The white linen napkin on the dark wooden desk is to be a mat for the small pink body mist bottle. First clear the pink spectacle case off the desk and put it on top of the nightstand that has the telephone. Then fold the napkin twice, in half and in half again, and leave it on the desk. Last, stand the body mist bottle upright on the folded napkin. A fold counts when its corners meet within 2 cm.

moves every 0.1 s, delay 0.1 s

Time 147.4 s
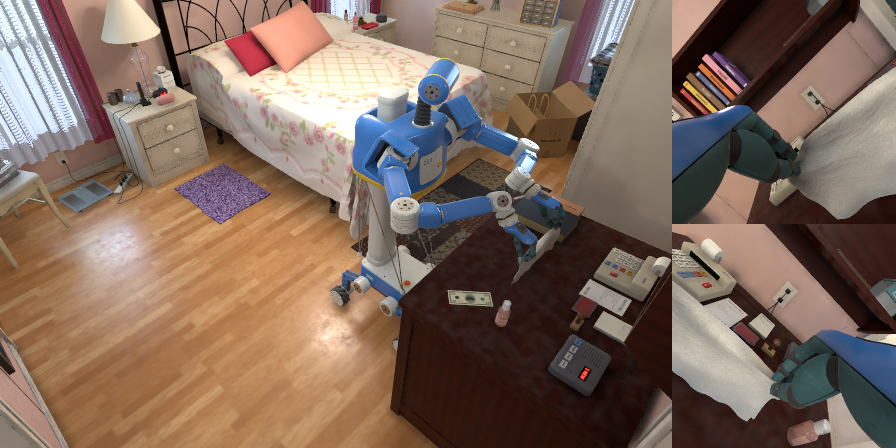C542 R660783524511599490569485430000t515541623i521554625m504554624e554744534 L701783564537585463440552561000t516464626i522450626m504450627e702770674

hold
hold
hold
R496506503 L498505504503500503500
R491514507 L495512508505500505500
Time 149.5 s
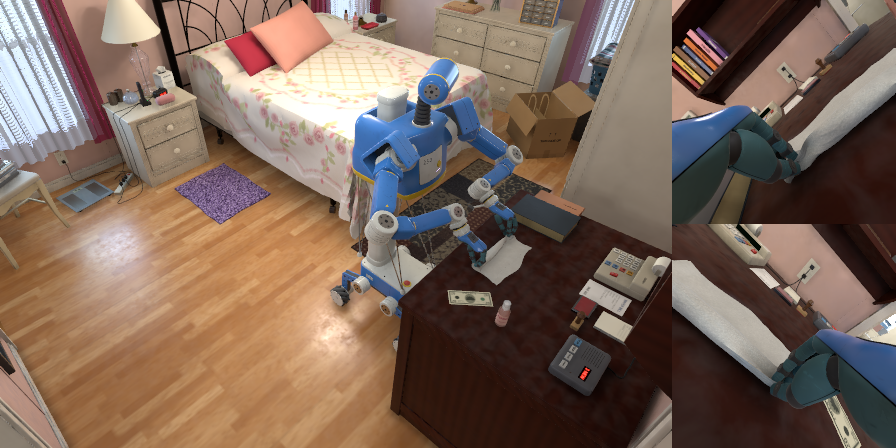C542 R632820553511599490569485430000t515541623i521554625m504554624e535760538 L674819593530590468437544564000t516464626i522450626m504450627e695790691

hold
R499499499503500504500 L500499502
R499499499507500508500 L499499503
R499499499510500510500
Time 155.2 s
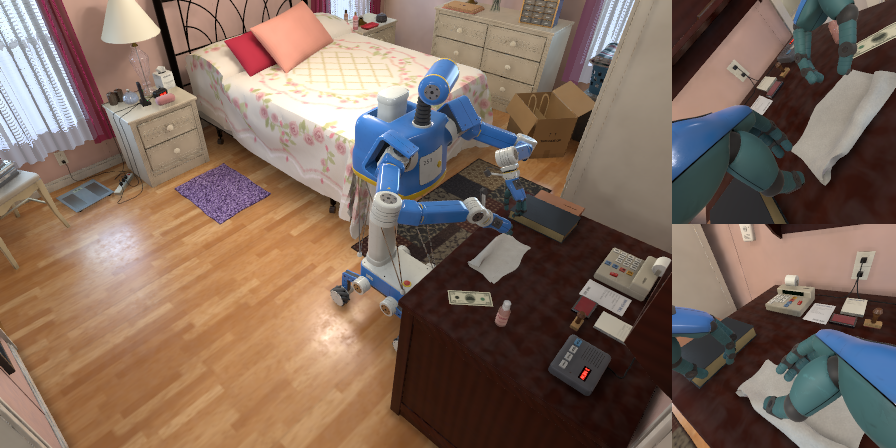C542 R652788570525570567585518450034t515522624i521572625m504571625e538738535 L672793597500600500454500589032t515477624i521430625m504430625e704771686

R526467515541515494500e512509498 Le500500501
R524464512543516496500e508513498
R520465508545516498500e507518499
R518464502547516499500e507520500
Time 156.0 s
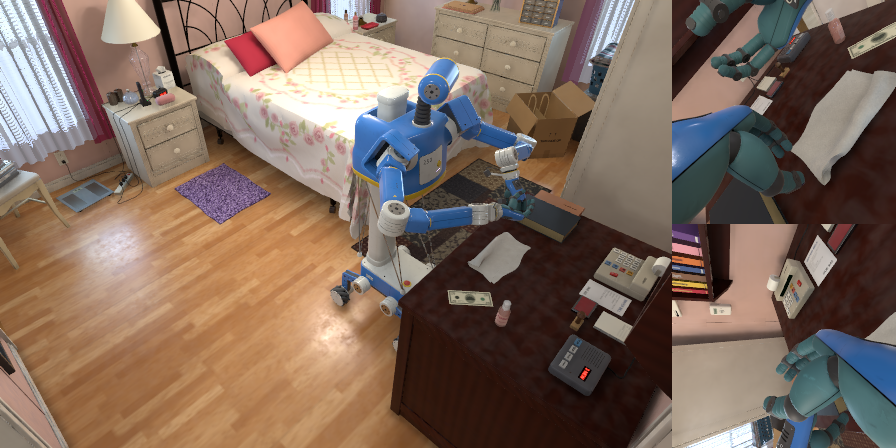C542 R673757575567463564565571473034t515522624i521572625m504571625e544748535 L672793598500600500454500589032t515477624i521430625m504430625e704771686

R510500471551518508500e504525503
R508509469551519510500e503523503
R506518466550519512500e503520503
R506525462549521513500e506517503
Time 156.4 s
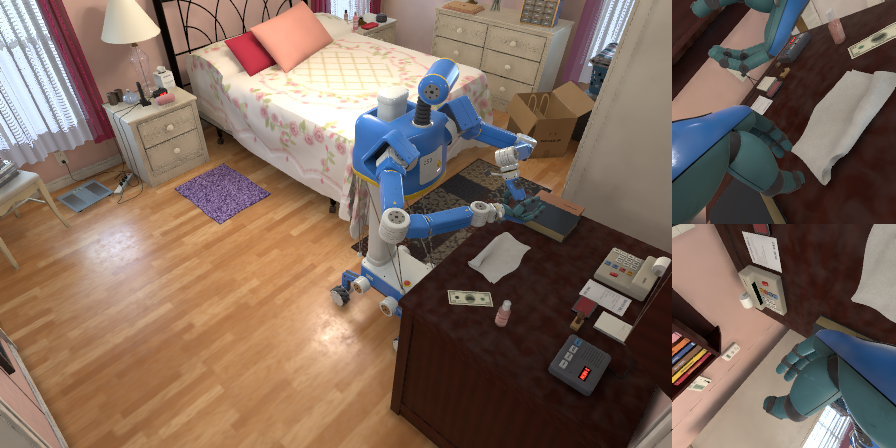C542 R679756561582444508554582516034t515522624i521572625m504571625e546757536 L672793597500600500454500589032t515477624i521430625m504430625e704771686

R506530456548523515500e510515503
R506532453546525516500e514510502
R503534453545527516500e518505501
R500534458543527516500e520502501
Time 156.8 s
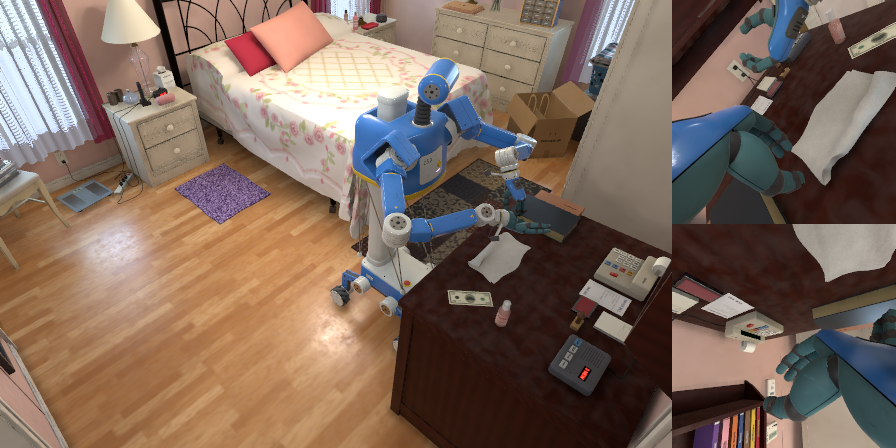C542 R681767543585470457550571549034t515522624i521572625m504571625e549763537 L672792598500600500454500589032t515477624i521430625m504430625e704771686

R496534467542525517500e520501501
R493532479541523517500e521501502
R490529491540521517500e520500502
R489523501538519516500
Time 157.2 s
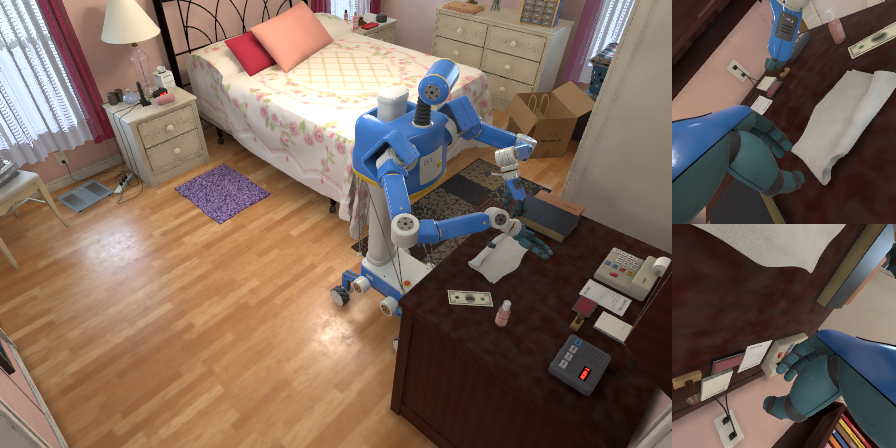C542 R680784526564525427557548567034t515522624i521572625m504571625e556764537 L672793597500600500454500589032t515477624i521430625m504430625e704771686

R489518510536516516500
R489513516533513515500
R489507519531511514500
R490503521529508513500
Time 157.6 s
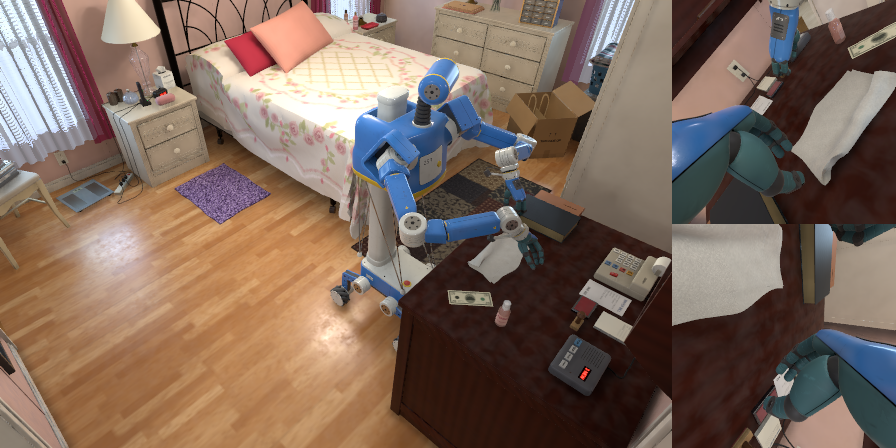C542 R674797528532577444568523570034t515522624i521572625m504571625e563763538 L672793597500600500454500589032t515477624i521430625m504430625e704771686

R491498522526506512500
R492496522523505511500
R493494519520504509500
R494493517517503508500
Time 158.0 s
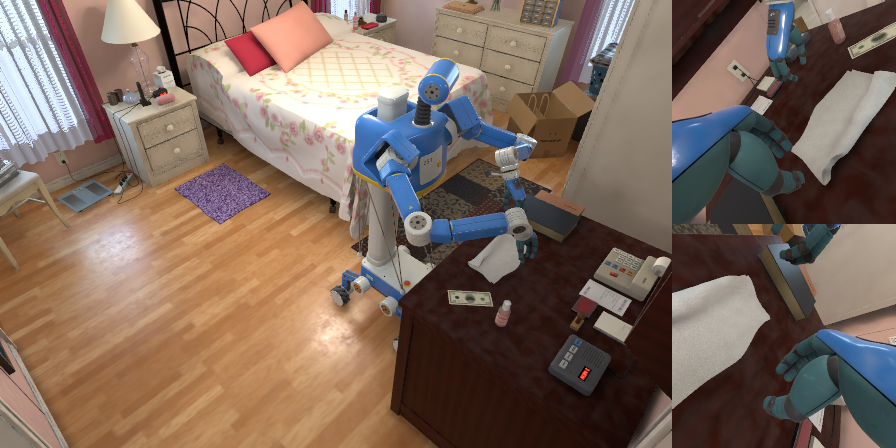C542 R669798538512596475572509569034t515522624i521572625m504571625e568763539 L672793597500600500454500589032t515477624i521430625m504430625e704771686

R494492514513502507500
R495492512510501505500
R497494509508500503500
R498496506505500502500
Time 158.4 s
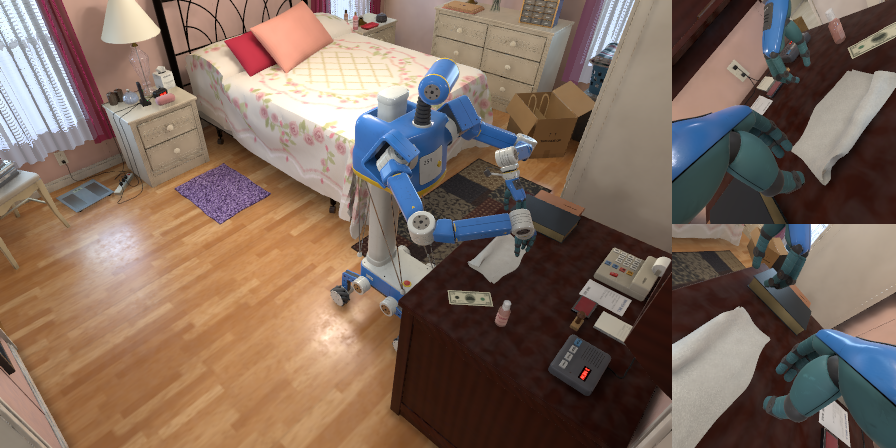C542 R667796545502600495573502568034t515522624i521572625m504571625e571763540 L672793598500600500454500589032t515477624i521430625m504430625e704771686

hold
hold
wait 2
R499500501t500496500i500504500m500504500 L498500499500503500500t500503500i500497500m500497500
R499501501t500488500i500512500m500512500 L496501498500507500500t500513500i500487500m500487500
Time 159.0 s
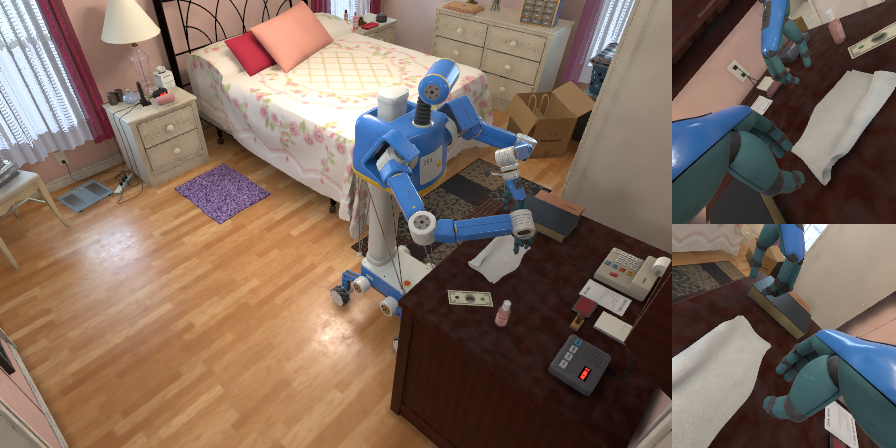C542 R667795546500600500573500568034t515522624i521572625m504571625e572763540 L672793598500600500454500589032t515477624i521430625m504430625e704771686

R499503501i500511500 L493503495500511500500
R500503502 L491504493500515500500
R501504502 L490505492500517500500
R501505502 L490505491500518500500
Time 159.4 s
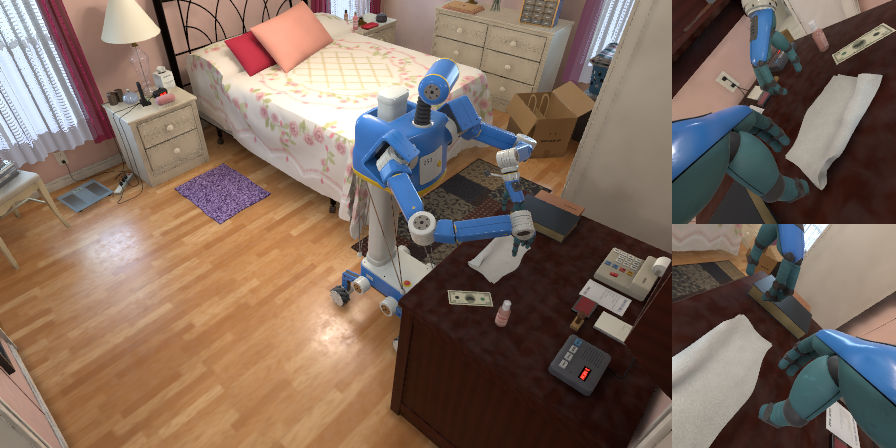C542 R667796547500600500573500568055t515512624i521582626m504582625e572764540 L670794596500600500465500593054t515487625i521418625m504418625e704771686

R500507503 L489506491500519500500
R500508504 L489506491499519500500
R501509504 L489506491499519500500
R501510504 L489505491500519500500
